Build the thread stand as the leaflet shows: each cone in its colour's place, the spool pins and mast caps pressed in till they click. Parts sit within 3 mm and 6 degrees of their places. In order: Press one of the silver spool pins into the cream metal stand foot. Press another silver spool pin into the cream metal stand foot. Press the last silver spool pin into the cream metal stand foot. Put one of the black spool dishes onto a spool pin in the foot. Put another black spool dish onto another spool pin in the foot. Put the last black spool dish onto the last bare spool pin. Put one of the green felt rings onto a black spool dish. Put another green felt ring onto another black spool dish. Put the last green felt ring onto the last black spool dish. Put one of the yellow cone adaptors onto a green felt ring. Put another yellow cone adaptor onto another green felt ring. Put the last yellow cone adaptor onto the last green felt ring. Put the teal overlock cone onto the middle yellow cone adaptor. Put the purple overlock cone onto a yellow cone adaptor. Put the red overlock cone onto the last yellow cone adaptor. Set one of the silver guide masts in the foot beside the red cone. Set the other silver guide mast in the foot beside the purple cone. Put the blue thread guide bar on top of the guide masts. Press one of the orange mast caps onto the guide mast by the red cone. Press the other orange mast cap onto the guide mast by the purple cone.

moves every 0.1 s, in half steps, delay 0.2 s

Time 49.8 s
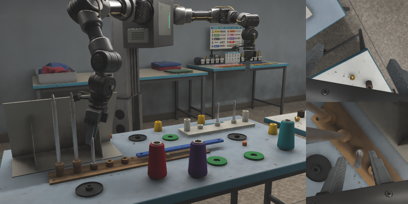C514 R443608500474596502507500600040e444486524 L643568692500600500534500594110e618482744

R500510500
R500504500
hold
hold
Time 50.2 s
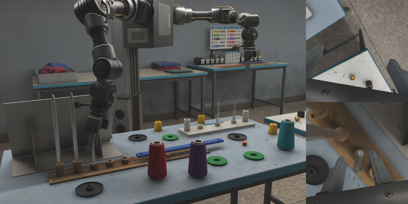C514 R443611499474597502507500600040e447488523 L643568692500600500534500594110e618482744

R500498500500500500460
hold
hold
hold
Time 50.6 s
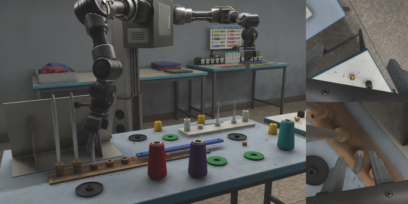C514 R443611499474597502507500600031e447488523 L643568692500600500534500594110e618482744

hold
hold
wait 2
R498492500
R498482500
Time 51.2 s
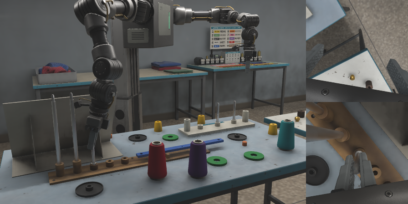C514 R443611499474597502507500600011e447488523 L643568692500600500534500594110e618482744

R498478498
R498478498
R497476496
R500474498
